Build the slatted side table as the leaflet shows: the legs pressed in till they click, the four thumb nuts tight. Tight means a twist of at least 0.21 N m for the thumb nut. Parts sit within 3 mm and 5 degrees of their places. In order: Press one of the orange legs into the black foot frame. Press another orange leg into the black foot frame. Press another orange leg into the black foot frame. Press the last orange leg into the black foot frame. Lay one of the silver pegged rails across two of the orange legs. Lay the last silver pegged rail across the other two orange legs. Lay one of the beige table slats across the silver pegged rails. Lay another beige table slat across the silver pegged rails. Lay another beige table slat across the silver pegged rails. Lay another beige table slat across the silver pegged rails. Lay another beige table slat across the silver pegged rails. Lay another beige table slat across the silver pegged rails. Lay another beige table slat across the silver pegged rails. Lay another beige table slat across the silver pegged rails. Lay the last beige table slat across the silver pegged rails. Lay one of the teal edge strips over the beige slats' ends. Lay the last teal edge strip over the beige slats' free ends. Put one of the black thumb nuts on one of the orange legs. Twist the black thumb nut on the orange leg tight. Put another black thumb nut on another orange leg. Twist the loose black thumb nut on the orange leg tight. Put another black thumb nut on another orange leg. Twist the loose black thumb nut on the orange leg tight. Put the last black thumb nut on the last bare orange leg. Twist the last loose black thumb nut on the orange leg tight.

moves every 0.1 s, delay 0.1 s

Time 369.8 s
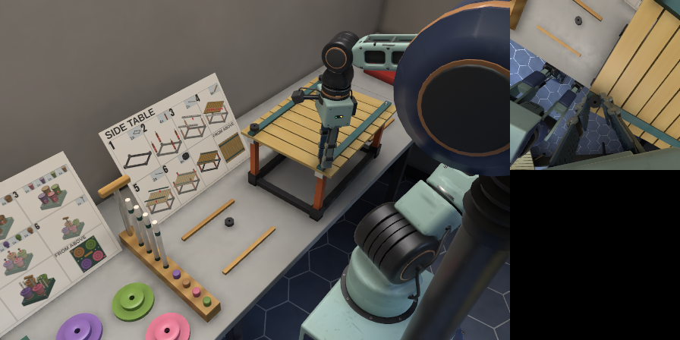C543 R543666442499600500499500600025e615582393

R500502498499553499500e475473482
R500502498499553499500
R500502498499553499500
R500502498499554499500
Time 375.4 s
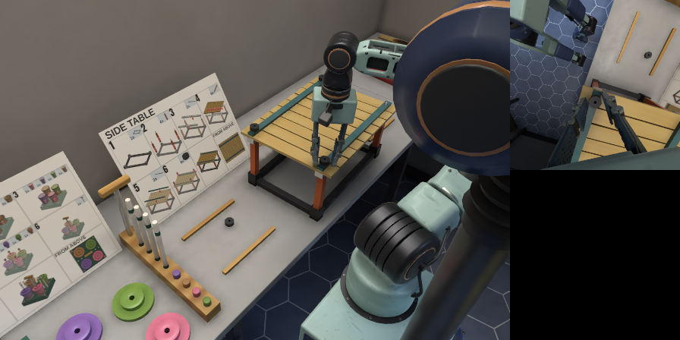C543 R543666442500600499401500511034e624605408

R500501500500501500466
hold
hold
hold
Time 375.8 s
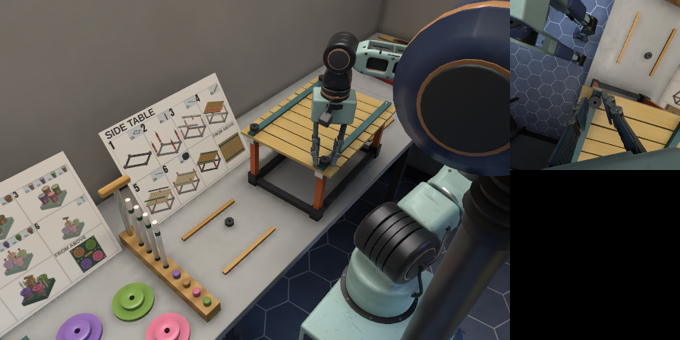C543 R543667442500600499401500511026e624605408

hold
hold
hold
hold
R500499500500511500500
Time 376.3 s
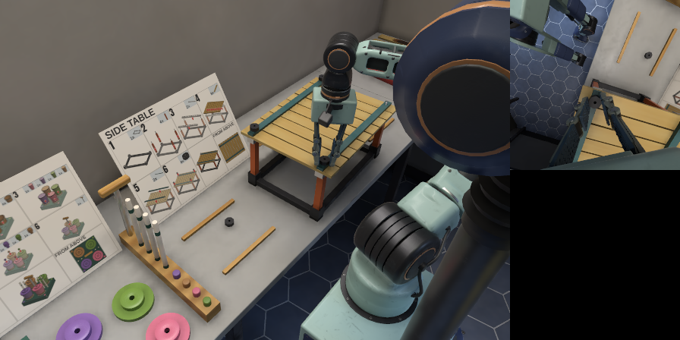C543 R543667442500600499401500511025e624605408

R500499500500523499500
R500500500500537499500
R500500499500547500500e493475485
R500500499500552499500
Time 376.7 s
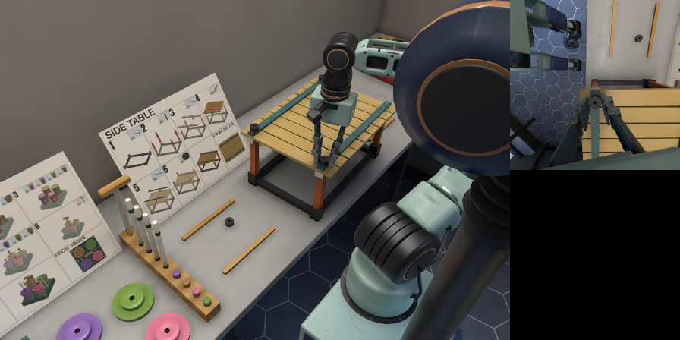C543 R543667442500600499413500550025e623599404

R500500499499553499500
R500500499499553499500
R501500499499552499500e484472482
R501500499499553499500
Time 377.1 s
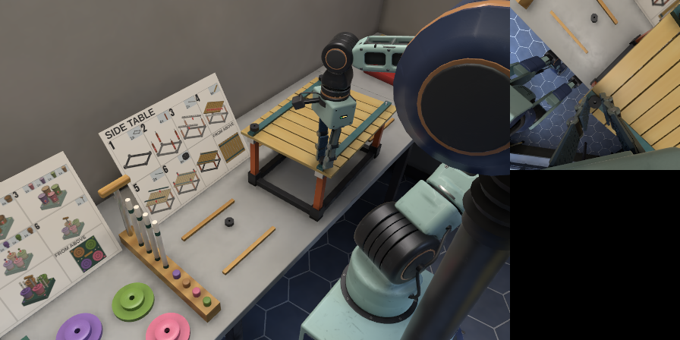C543 R543667442499600500475500597025e618586396

R500500499499552499500
R500501498499552499500
R500501498499552499500e474474483
R501501498499553499500
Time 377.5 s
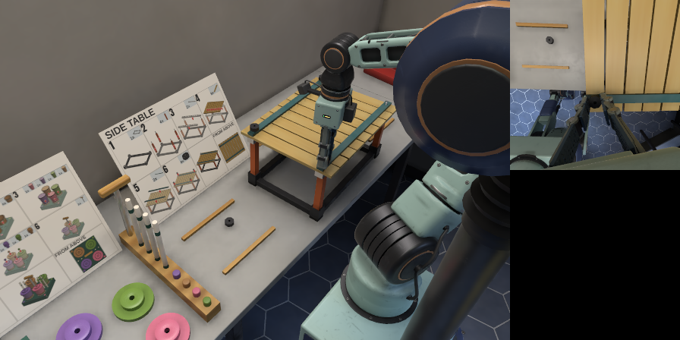C543 R543666442499600500552500585025e608574387

R501501498498551499500
R500501498498553499500
R500501497499553499500
R500502497499553499500e463483483
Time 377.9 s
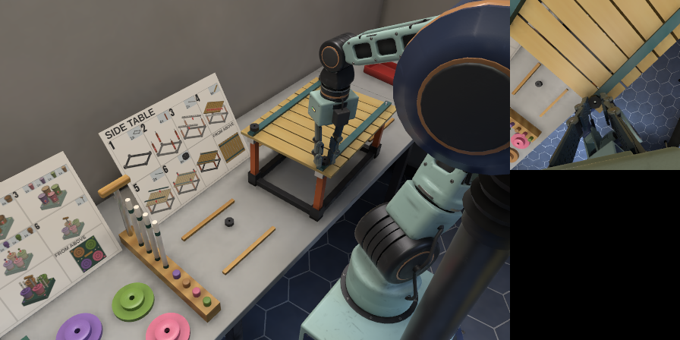C543 R543666442500600500597500523025e595563380

R500502497499552499500
R500502497499552499500
R500502497499552499500e461489488
R500502497499552499500
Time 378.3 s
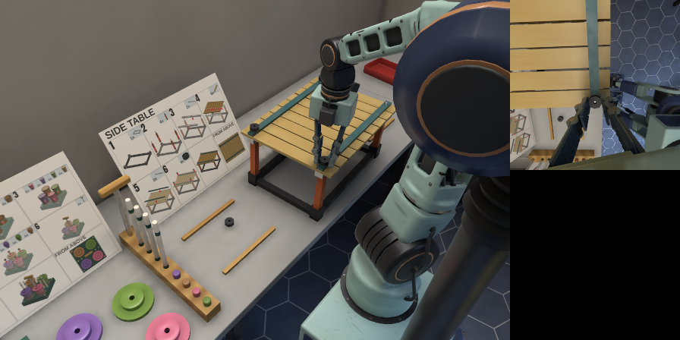C543 R543666443499600500585500447025e578557372

R500502497499552498500e471496493
R500502497499553498500
R500502497499553499500e489499498
R500502497499552499500
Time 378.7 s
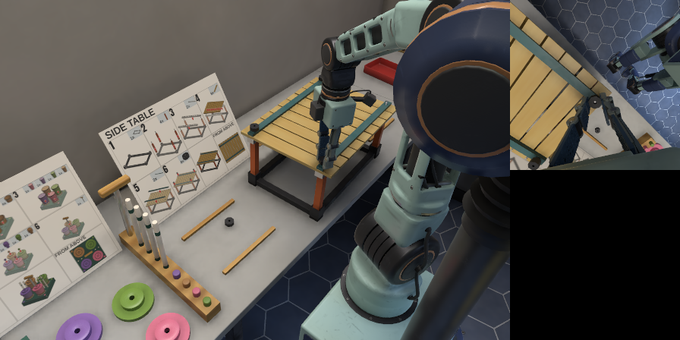C543 R543666443499600500522500402025e565554368

R500502497499552498500
R500502497499551498500
R500502497499549499500
R500502497499542499500
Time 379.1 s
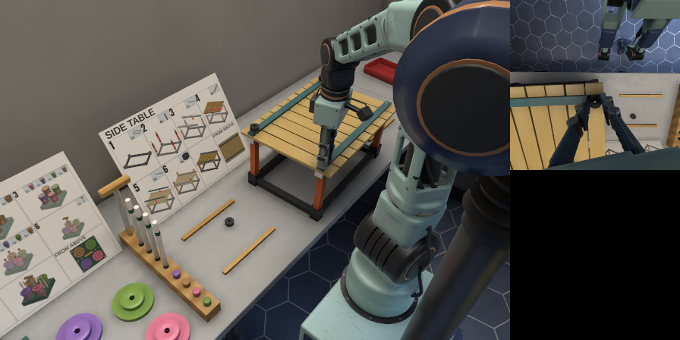C543 R543666442500600500446500416025e561554367

R500502497498530499515
R500502498498515500509
R500502498499504500500
hold
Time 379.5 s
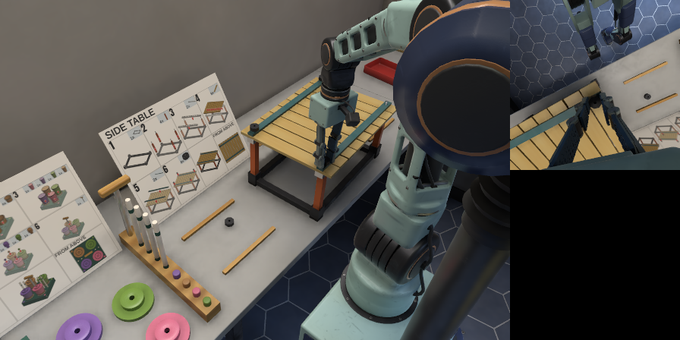C543 R543666442500600500419500441025e561554368

hold
R500502498
R500501499499498500500
R500501499499489500500
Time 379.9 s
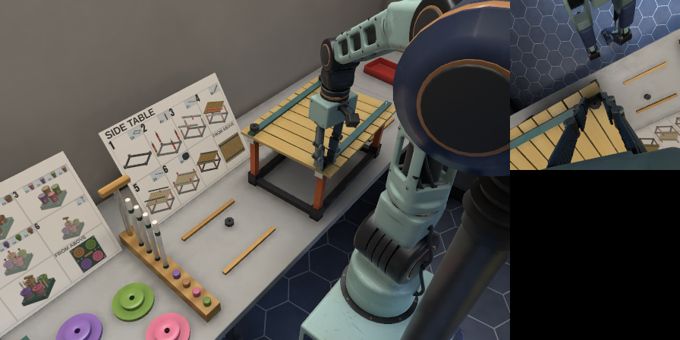C543 R543667442500600500419500441034e561554368

R500501499499476500500
R500501500500462501500e505501502
R499501500500451501500
R500501500500447501500
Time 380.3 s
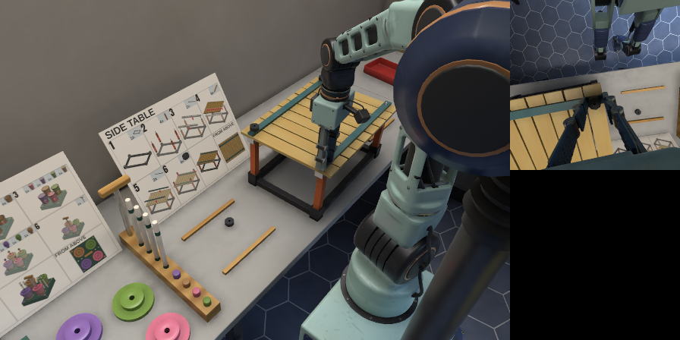C543 R543666442500600500450500414034e562554368

R499501499499446501500e509501504
R499501499499448501500
R500501500500447501500e512501504
R499501500500446501500
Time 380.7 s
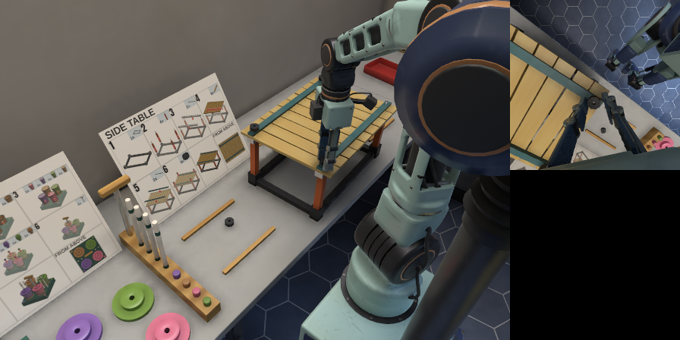C543 R543666442500600499528499404034e564554368

R500501500499447501500e525504508
R500500499499447500500e533506511
R500500500500448501500
R500500500500446501500
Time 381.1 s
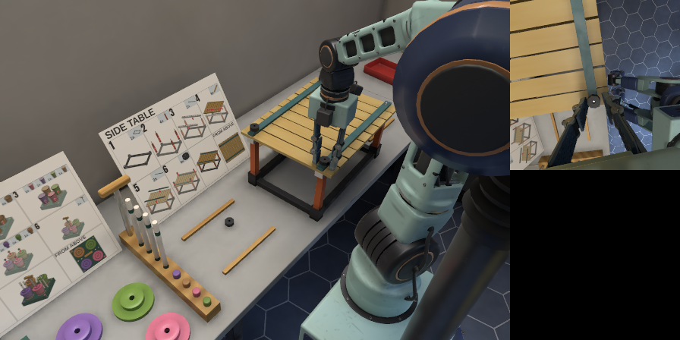C543 R543667442500600499593500462034e578557373

R500500500500446501500e541515516
R500500500500447500500
R500500501500448501500
R499500500500447501500
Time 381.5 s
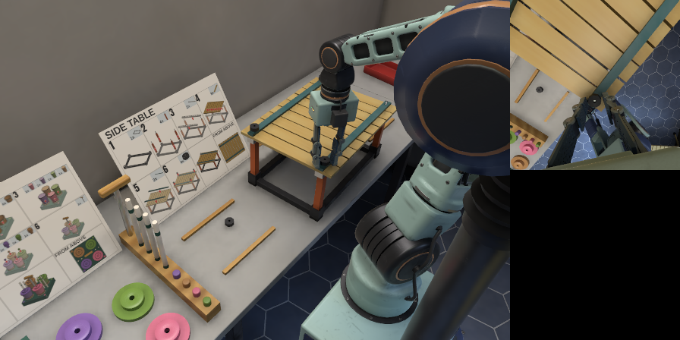C543 R543667442500600499595500532034e591561377

R500500500500448500500e534524521
R500500500500447500500
R500500501500448500500
R500500500500449500500
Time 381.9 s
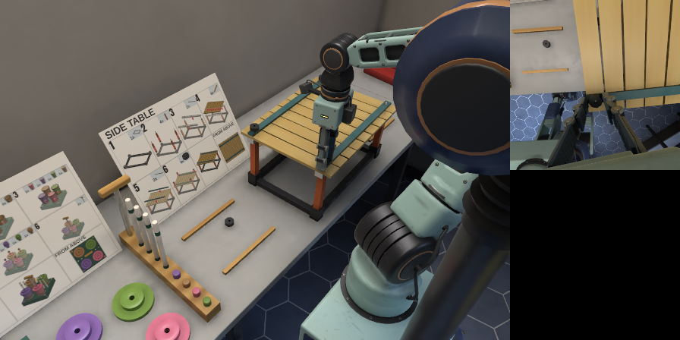C543 R543667442500600499534501594034e609575388

R500500500500447500500
R500500500500446500500
R500500500500450500500e518531521
R499500500500459500500
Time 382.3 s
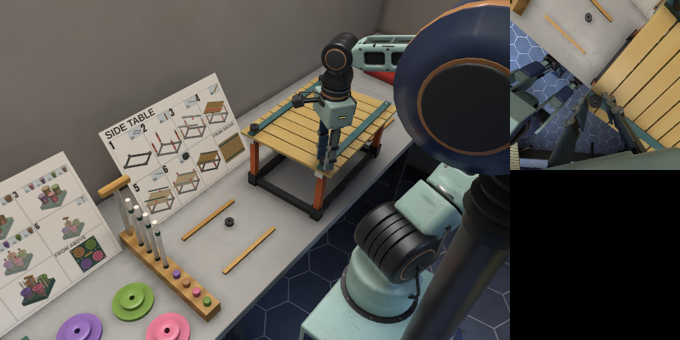C543 R543667442500600499465500594034e616584395

R500501501500470500500
R500501500499485500500
hold
R500500500500500500500
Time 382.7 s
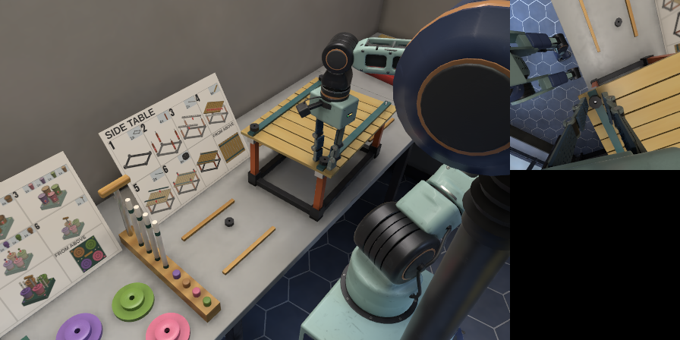C543 R543667442500600499433501574034e620592400

R500500500500500500466
hold
R500500500
hold
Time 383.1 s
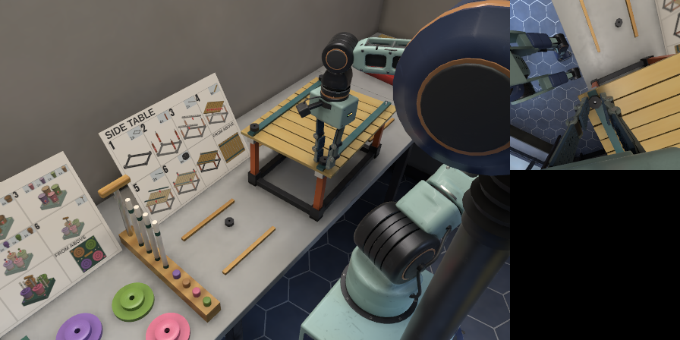C543 R543667442500600499433501574026e620592400

hold
hold
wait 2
R500500499500512500500
R500500499500525499500
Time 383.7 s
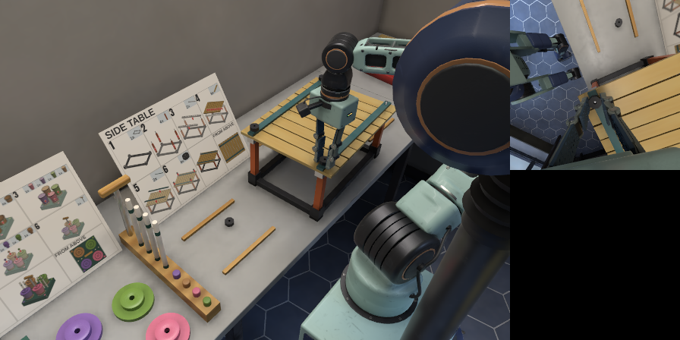C543 R543667442500600499435501576026e620592400

R500500499500538499500
R500500499500549499500
R501500499500554499500e481471480
R501500499500556499500
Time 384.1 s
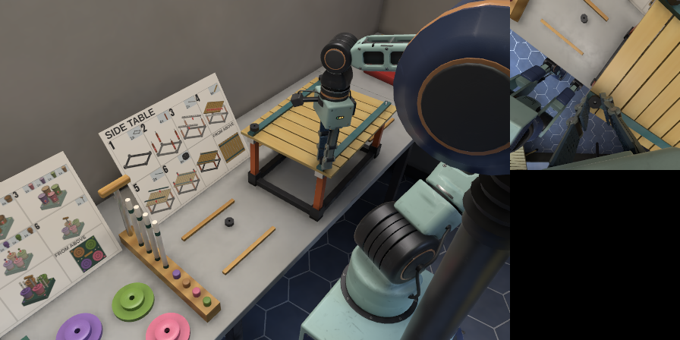C543 R543667442500600499492501600026e616583394

R501500498499554499500
R501501498499554499500
R501501498500555499500
R500501498500555499500e467476480
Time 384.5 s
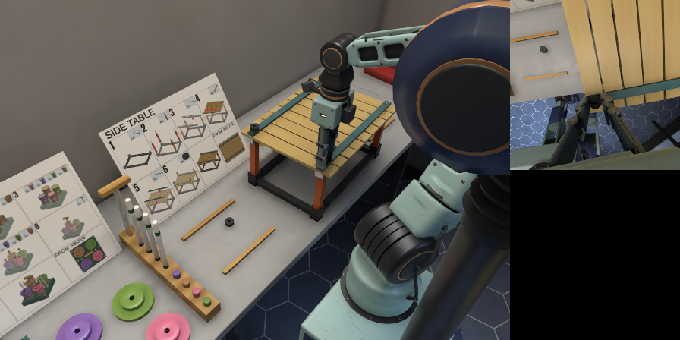C543 R543667442500600499567501574026e605571385

R500501497499554499500
R501501497499555499500
R500501497500555499500
R500501498500555499500e458484484
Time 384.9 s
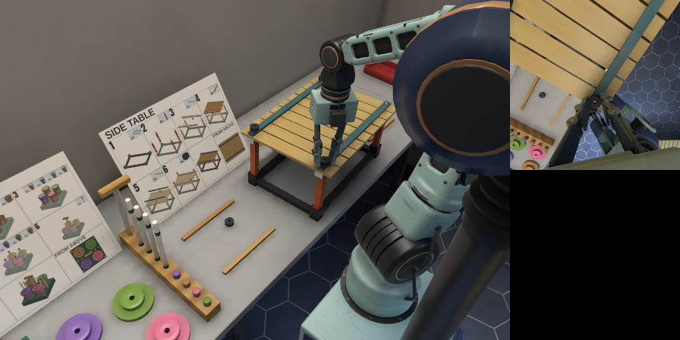C543 R543667442499600499600501491025e585559375

R500501498499555498500
R500502498499556498500e458490488
R500502497499555498500
R501502497500554498500e474496493
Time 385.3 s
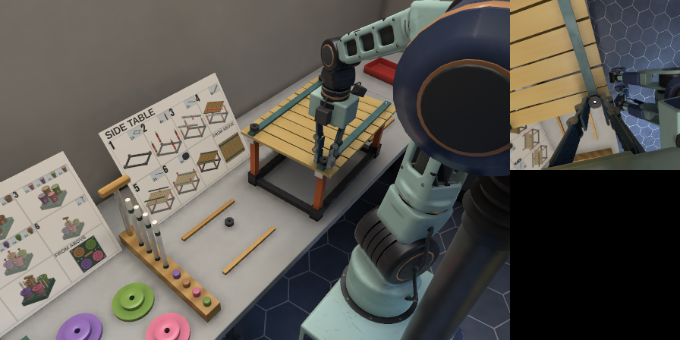C543 R543667442499600499562500421025e569555370

R501502497499549498500
R501502497499542498500
R501502497499536498500
R501502497499530499500
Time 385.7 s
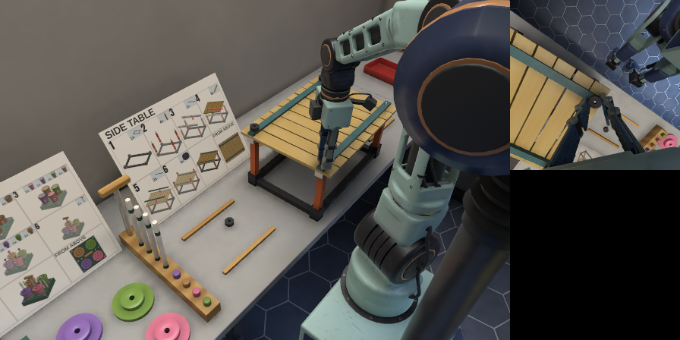C543 R543667442500600500508500400025e564554368

R501502497499525499500
R501502497499520499500
R501502497499513500500
R501502497499507500500
